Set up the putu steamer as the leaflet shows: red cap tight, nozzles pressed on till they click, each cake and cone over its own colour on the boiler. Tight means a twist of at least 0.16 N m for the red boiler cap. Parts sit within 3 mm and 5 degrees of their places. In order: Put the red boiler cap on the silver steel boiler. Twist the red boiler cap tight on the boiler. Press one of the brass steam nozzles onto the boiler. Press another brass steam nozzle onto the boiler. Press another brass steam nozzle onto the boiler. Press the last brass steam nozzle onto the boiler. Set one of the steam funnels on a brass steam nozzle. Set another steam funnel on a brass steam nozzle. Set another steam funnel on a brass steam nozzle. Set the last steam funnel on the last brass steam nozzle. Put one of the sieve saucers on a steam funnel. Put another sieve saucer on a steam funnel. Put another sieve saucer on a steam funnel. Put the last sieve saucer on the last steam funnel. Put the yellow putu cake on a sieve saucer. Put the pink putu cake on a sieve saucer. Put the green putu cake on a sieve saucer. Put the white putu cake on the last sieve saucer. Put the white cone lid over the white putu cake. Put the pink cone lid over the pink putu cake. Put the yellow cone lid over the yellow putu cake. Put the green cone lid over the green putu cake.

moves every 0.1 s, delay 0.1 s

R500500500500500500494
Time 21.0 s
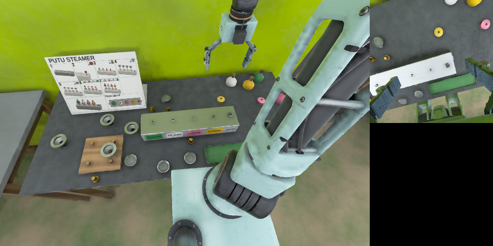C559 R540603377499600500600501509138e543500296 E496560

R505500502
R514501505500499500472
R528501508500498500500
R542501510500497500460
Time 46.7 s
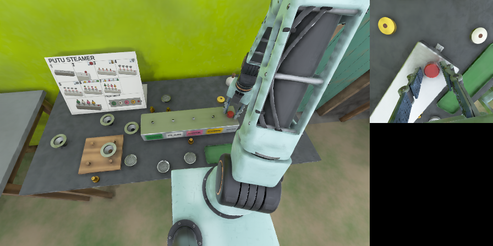C559 R556653357499600500594501465044e543509314 E496560

R500500500500446500500
R500500500500446500500
R500500500500446500500
R500500499500446500500
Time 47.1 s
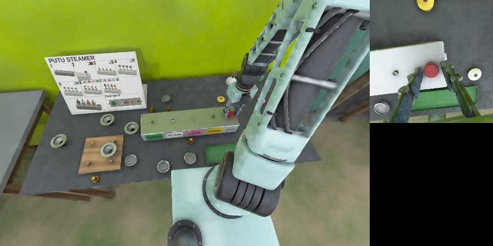C559 R556653357500600500590500543044e549509312 E496560

R500500499500445500500
R501501500500446500500
R500501500500445500500
R500500500499446500500e521504495
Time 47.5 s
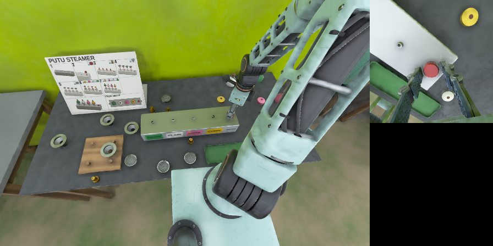C559 R556654357500600500529500596044e557510310 E496560

R500500500499446500500
R500500501500446501500
R499500501500445501500
R500500500500447500500
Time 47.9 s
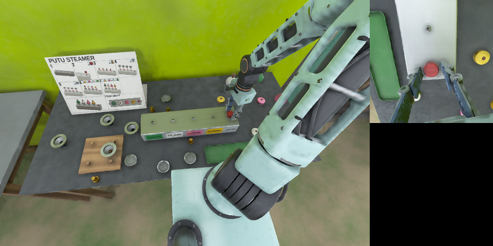C559 R556654357500600499459501591044e564511308 E496560

R500500500501451500500
R500500500500457500500
R500500500500464500500
R500500500500473500500
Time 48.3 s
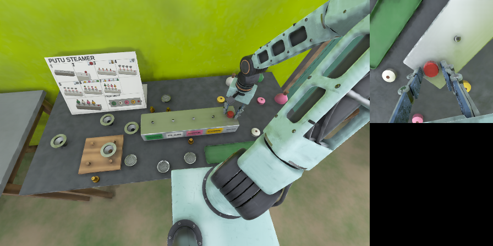C559 R556653358501600500409501541044e571514306 E496560

R500500499500484500500
hold
hold
hold
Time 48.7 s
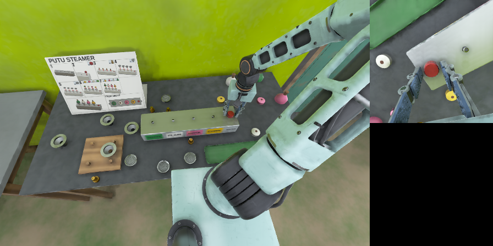C559 R556653358501600500401501515044e573515306 E496560

R500500500500501501478
hold
R500500500500500500500
hold
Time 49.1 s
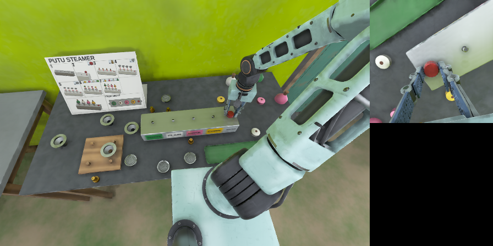C559 R556653358501600500401501516033e574515305 E496560

hold
hold
R500500500500507500500
R500500500500521500500
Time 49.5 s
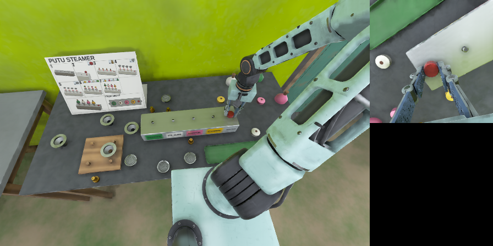C559 R556653358500600500402500519032e573515305 E496560

R500500500500535500500
R500500500500546500500
R500500500500552500500
R500500500500555500500
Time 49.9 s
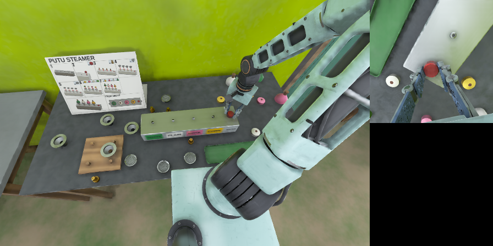C559 R556653357500600500426500567032e569513307 E496560

R500500501500554500500
R500500501499555500500
R499500501499555500500
R500500501500554500500
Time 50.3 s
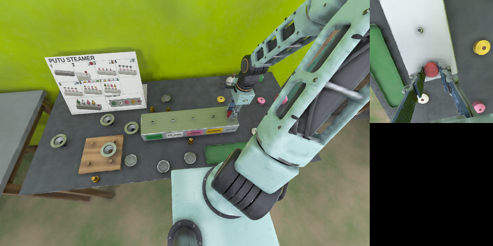C559 R556653357500600499509501600032e559510309 E496560

R500500501500555500500
R500500501500554500500
R500500501500554500500
R500500501500554500500
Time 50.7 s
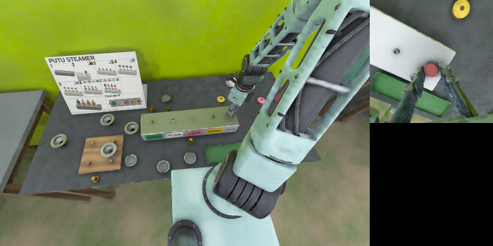C559 R556654357499600500579501561032e551509311 E496560

R500500501500554500500
R500500501500555500500
R500500501500555500500
R501500501500554500500
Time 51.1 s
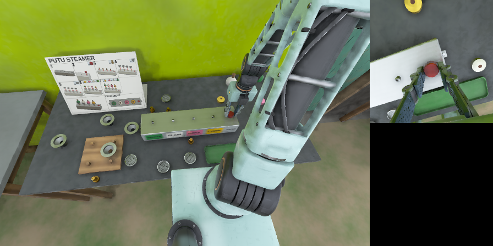C559 R556654357499600500599501485032e544509313 E496560

R501500501500555500500
R501500502500555500500
R501500502500554500500
R501500501500555500500
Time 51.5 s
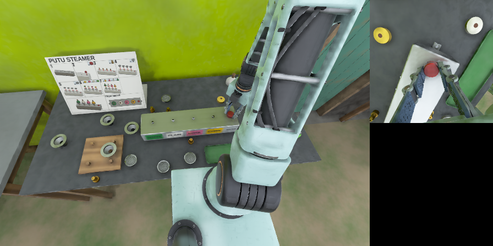C559 R556654358500600500556501417032e537509315 E496560

R501500501500555500500
R501500501500554500500
R501500501500554500500
R501500501500554500500
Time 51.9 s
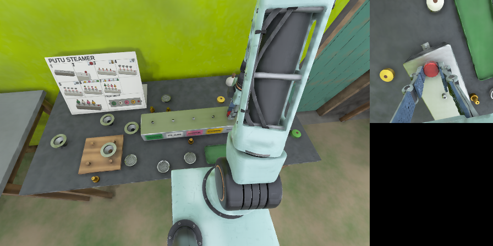C559 R556654358500600501477501403032e530510317 E496560

R501500501500548500500
R501500501500537500500
R501500500500529499500
R501500500500526499500
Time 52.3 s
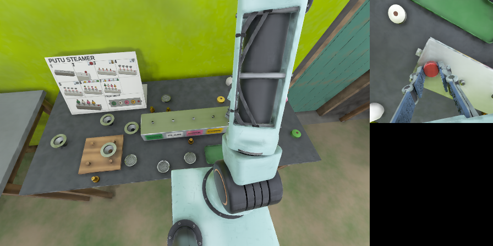C559 R556654358500600501426501432032e525512319 E496560

R501500500500526500500
R501500500500527500500
R500500501500527500500
R500500500500527500500
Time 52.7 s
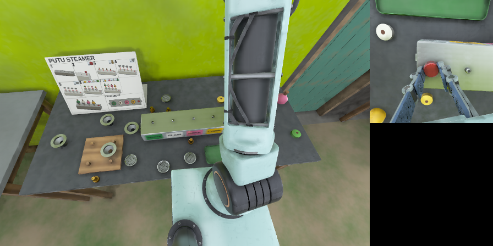C559 R556654358500600500406501465032e521513320 E496560

R500500500500498500500
hold
hold
hold
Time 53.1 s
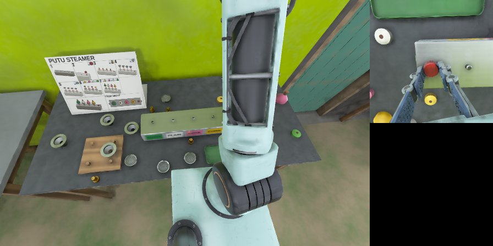C559 R556654358500600501406501465032e521513320 E496560

hold
R500500500500498500515
R500498500500498500512
R500490500
R496482501500499500497
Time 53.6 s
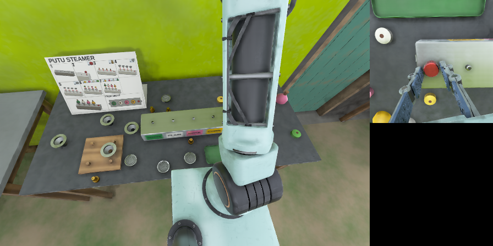C559 R556653358500600501407501463044e521512318 E496560

R483478504500496500500
R468478508500492500500
R454485511500488499497
R445494514499485500494
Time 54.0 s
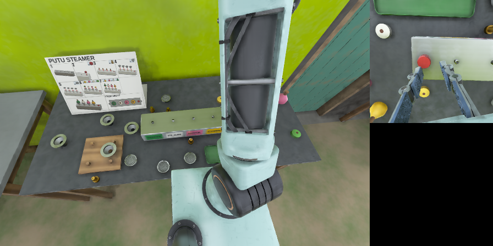C559 R547644360500600501410501456040e515508310 E496560

R442499515499484500500
R441500515500483500500
R441499514500483501500
R440500514500483501500
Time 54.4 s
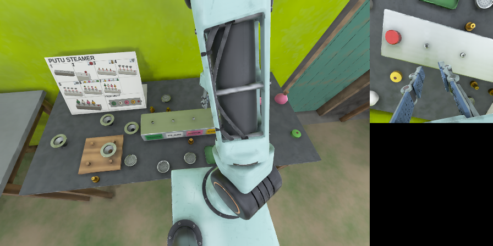C559 R521643366501600501424501435036e505509308 E496560

R441503516500483501500
R440505516500483501500
R443509515500484500500
R445515514501484500500
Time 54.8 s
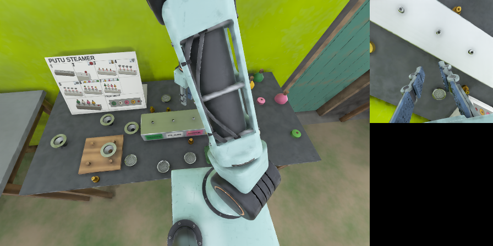C559 R496645373501600500443501418036e494515310 E496560

R454525513501486501500
R463532511500488501500
R479532506500492501500
R492525501501496501500
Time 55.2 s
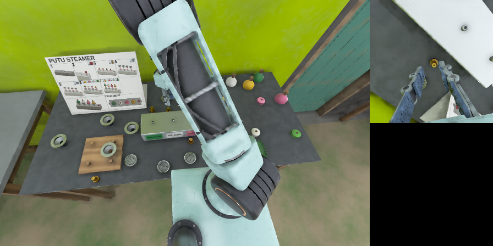C559 R477656377502600500460500408036e486525316 E496560

R500513499
hold
R500500500
hold
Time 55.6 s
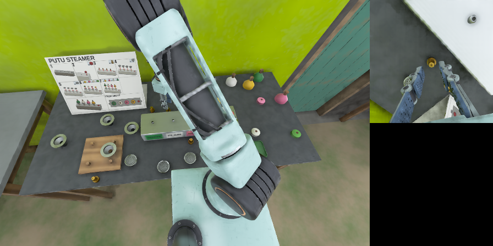C559 R476661377501600501462501408036e485527318 E496560

R500501500
R500509500
R500518500
R500525500
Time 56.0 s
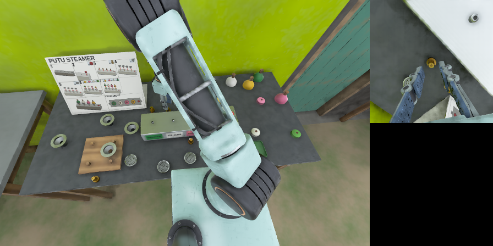C559 R476665377501600501462501408036e484529319 E496560

R501526501
R501520500
R500511501500500501472
R500504500
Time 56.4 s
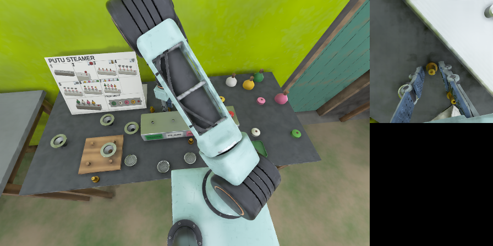C559 R476673377500600500462500408034e483534324 E496560

R500501500
hold
hold
hold
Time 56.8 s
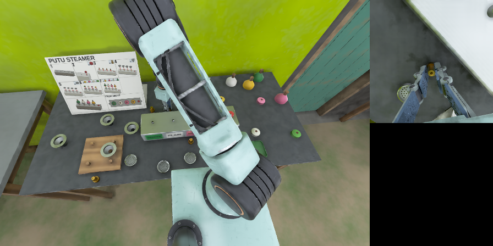C559 R476673377500600500462500408017e484534324 E496560

R499498500
R499488500
R500475499
R505458495
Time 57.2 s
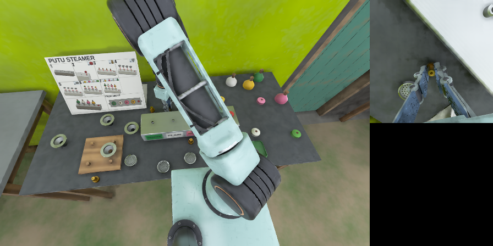C559 R476668377500600501462500408017e484531321 E496560

R513447490
R524448481
R536458473
R546476466
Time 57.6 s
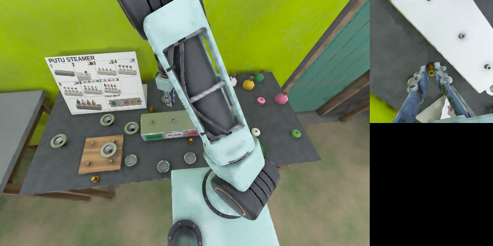C559 R486647370499600501462501408017e494514308 E496560

R552491463
R551499464
R542502469
R528507479
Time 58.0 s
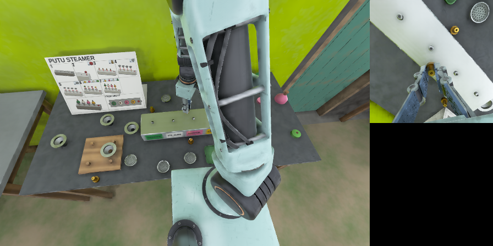C559 R506645355499600501462501408017e506506301 E496560

R515510489
R505507497
hold
hold
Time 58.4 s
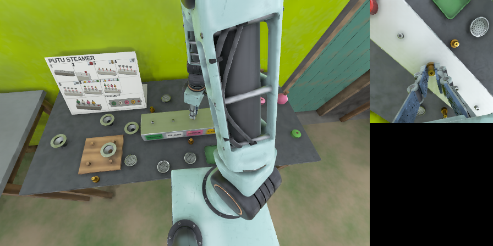C559 R510648352500600500462500408017e507506302 E496560

R500500500
R500501500501501500500
hold
R500502500
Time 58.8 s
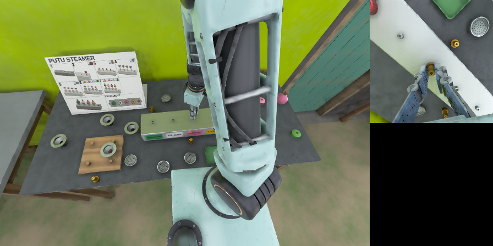C559 R510648352500600501461501408017e507506302 E496560

R500504500
R500505500
R500505500
R501505500
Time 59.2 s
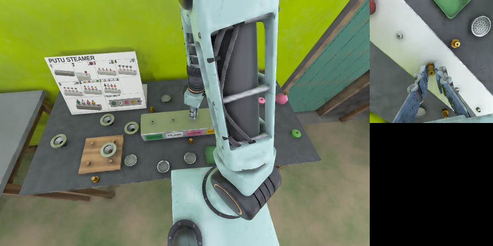C559 R510650352500600501461501408017e507507304 E496560

R500505500500500500500
R500505501
R500507501
R500508501
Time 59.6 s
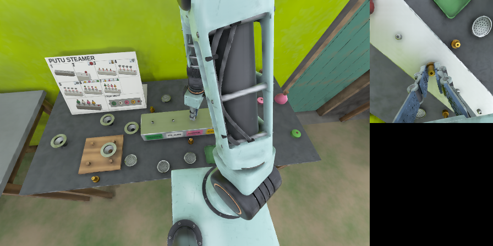C559 R510652352500600501461501408017e506508305 E496560

R500509501
R500508501
R500510501
hold
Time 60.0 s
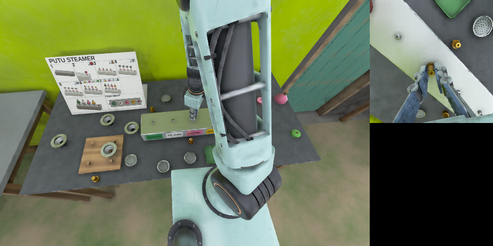C559 R510652353500600501461501408017e506508307 E496560

hold
hold
R500505501
R500502501500500500515
R500501500
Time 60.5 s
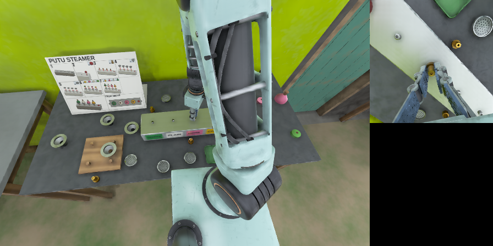C559 R510652352500600501461501408017e506508306 E496560

hold
hold
R500499500
R501492501
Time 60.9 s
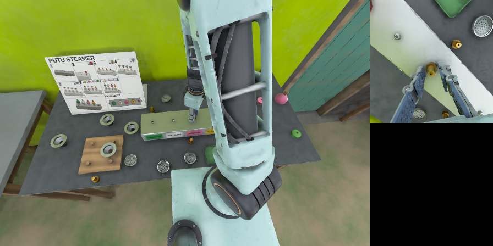C559 R510652352500600501461501408032e506508306 E496560

R499484502
R489480505500499500500
R477481509500498499504
R463487516500496499500
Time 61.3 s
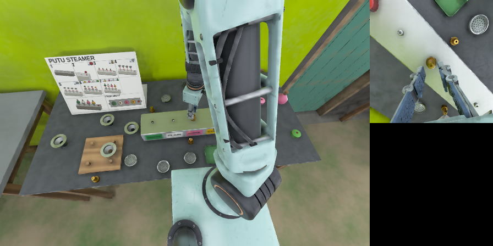C559 R506645354500600501462501407032e506505300 E496560

R453494522499495500500
R447499524499494500500
R446501523500493500500
R446502523501493501500
